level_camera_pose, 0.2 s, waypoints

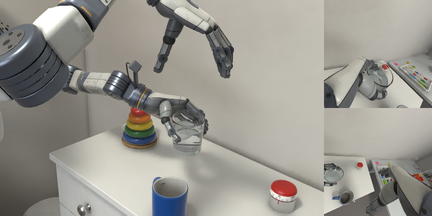R 59 203 657, 0 100 0, 100 0 1, 96, tips 15 -12 123, 21 106 124, 4 106 125, -13 107 122, -28 104 102. L 82 415 812, 48 55 -68, -86 12 -50, 63, tips 15 -7 124, 20 -84 125, 4 -86 125, -12 -87 122, -28 -83 109. Camera 1383, 1 40 92, 100 -3 0
R515551414500600500600500501096t500500500i500500500m500500500r500500500l500500500 L521604453548555432414512450063t500500500i500500500m500500500r500500500l500500500

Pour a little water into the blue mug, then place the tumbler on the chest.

L518601447539559430409515462048t502467495i500519498m501512498r500505500l500501500
